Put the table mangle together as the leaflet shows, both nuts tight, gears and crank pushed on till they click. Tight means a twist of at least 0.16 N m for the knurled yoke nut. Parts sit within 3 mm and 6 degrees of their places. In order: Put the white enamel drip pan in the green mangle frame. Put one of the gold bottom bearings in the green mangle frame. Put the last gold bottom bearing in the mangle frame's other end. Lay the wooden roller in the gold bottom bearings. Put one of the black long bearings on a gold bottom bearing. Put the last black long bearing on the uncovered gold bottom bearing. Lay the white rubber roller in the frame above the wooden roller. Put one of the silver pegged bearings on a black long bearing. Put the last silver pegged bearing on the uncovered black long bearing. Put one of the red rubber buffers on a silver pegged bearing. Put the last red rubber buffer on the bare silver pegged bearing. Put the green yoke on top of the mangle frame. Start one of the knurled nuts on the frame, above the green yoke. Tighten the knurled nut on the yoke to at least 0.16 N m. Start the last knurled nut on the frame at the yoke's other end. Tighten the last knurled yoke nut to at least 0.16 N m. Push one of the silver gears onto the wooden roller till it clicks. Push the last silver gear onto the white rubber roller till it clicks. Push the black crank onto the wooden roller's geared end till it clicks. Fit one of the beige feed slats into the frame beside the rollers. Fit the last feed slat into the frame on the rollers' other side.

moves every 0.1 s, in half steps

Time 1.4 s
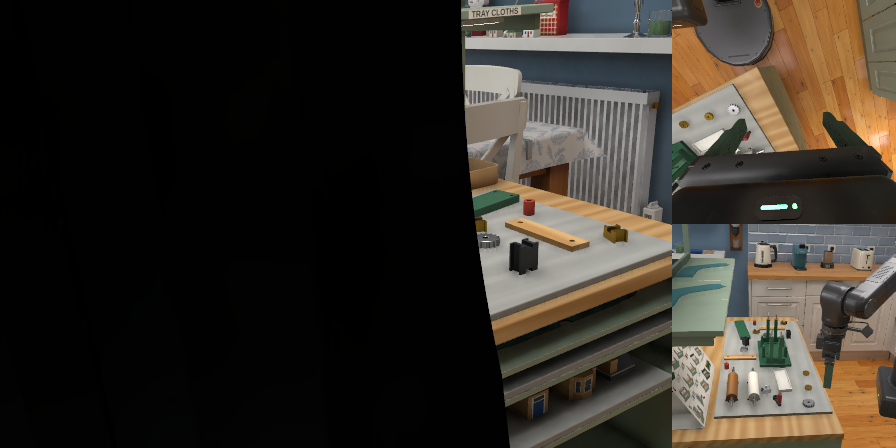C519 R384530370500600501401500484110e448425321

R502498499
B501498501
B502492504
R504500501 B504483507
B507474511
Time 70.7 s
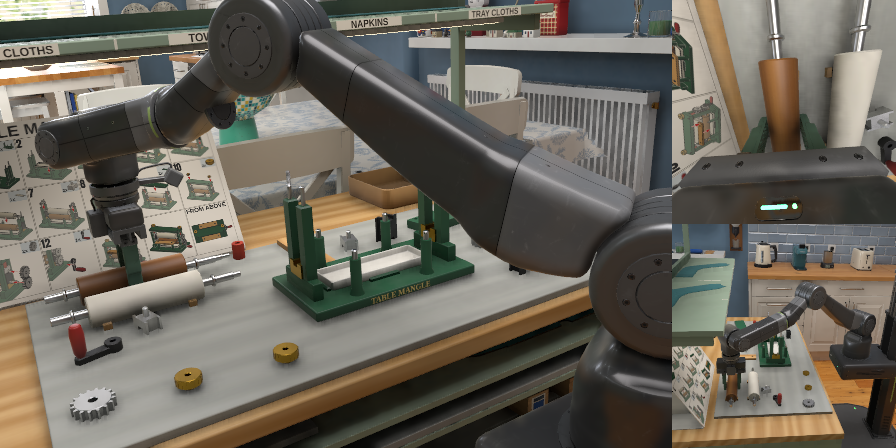C519 R419591472500600499548499413043e487503416

R503496501501500502490
R502496499500500500490
R502496499500500500490
hold
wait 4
R504492499
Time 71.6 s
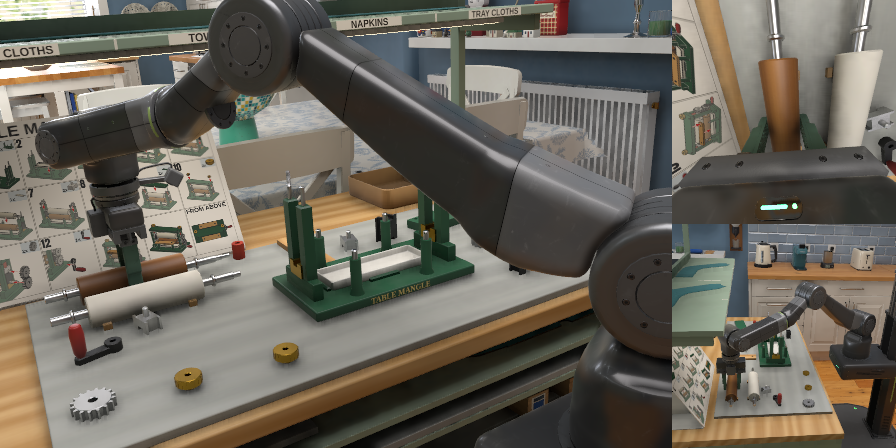C519 R419591472500600499548500412043e487503416

R504484499
R502472499
R501464497
R502456495
R507454491
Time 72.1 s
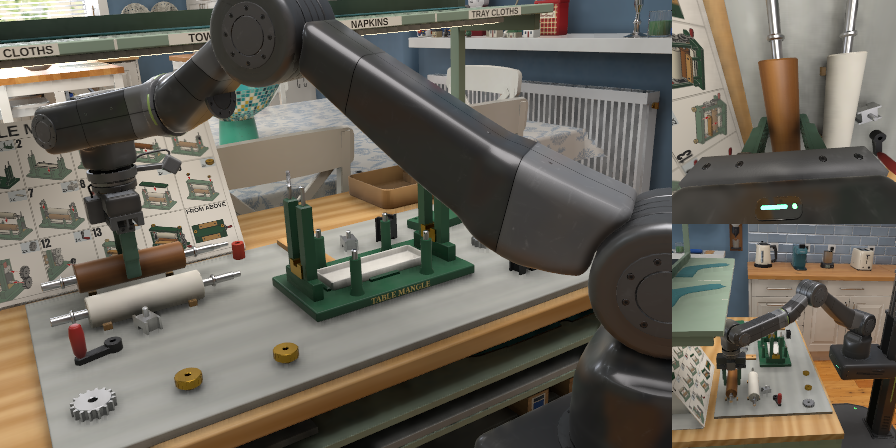C519 R419585472500600499548500412043e488500416

R513458483
R520466472
R526472459
R529474451
R534468447
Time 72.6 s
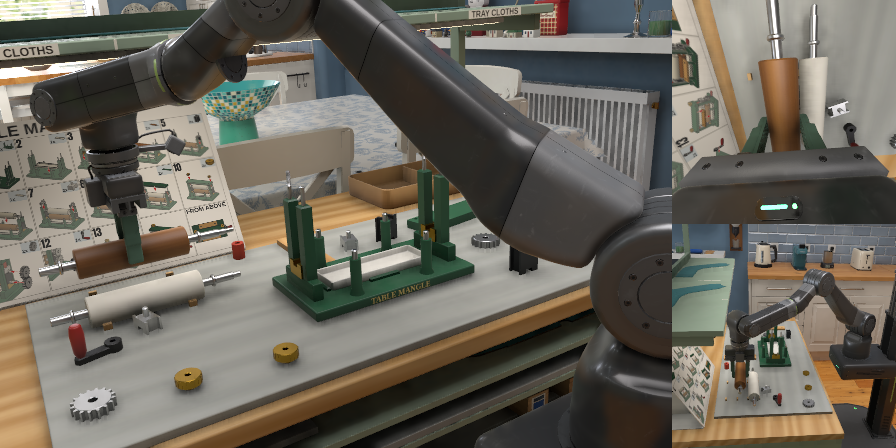C519 R424577463499600500548500412043e494488410

R535458449
R532444452
R526434454
R526428459
R529424462
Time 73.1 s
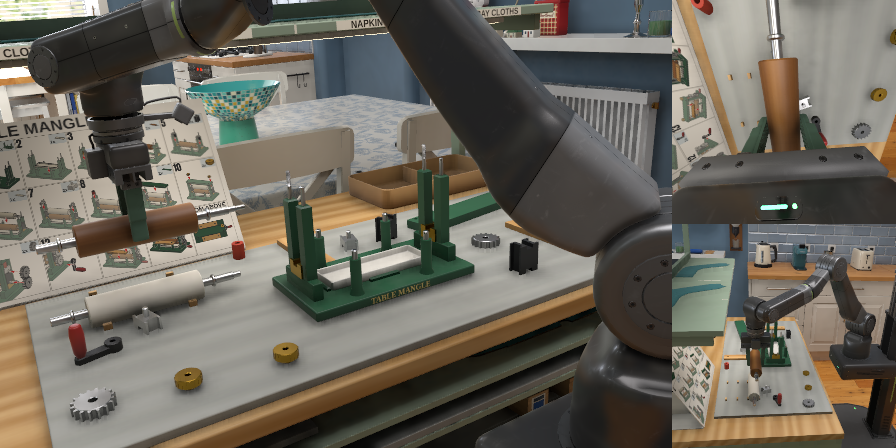C519 R431563451499600500548500412043e504474401

R531426461
R531430461
R536438464
R542444470
R555454480
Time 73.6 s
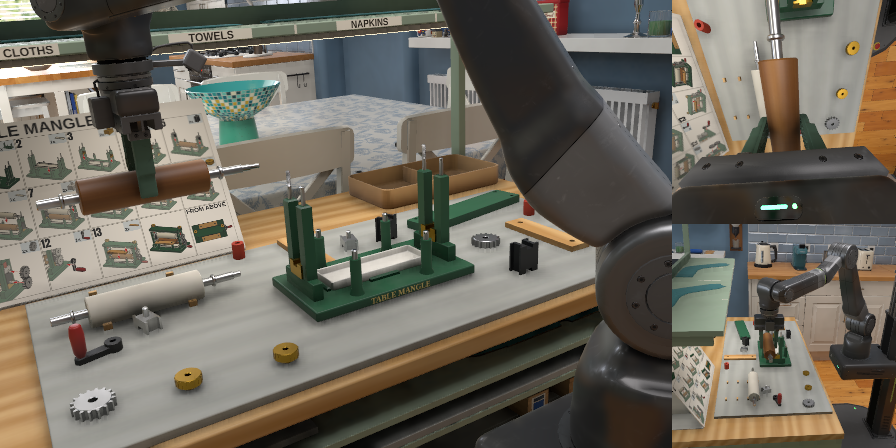C519 R440546441499600500548500412043e516463393

R565462491
R577470500
R583476506
R586482514
R586488520
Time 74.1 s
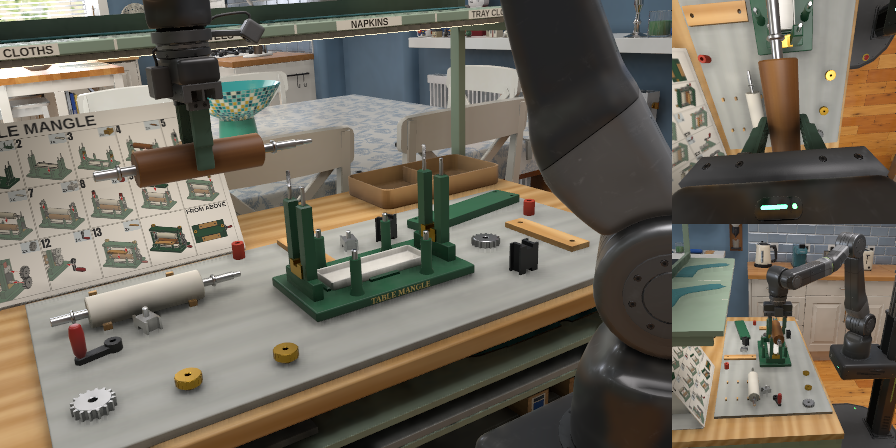C519 R460539442499600499548500412043e532454389

R585492529
R582492534
R578494538
R576496540
R578498540
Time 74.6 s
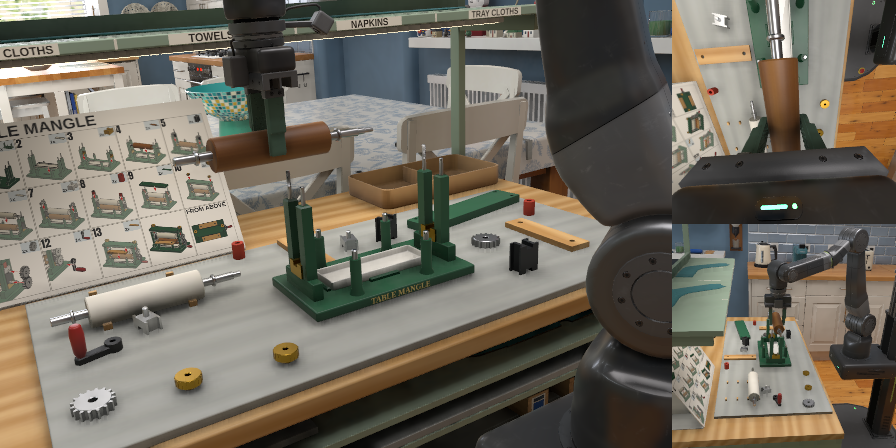C519 R481539451499600499548500413043e544450389

R581500537
R579500537
R576498539
R571500538
R565502534
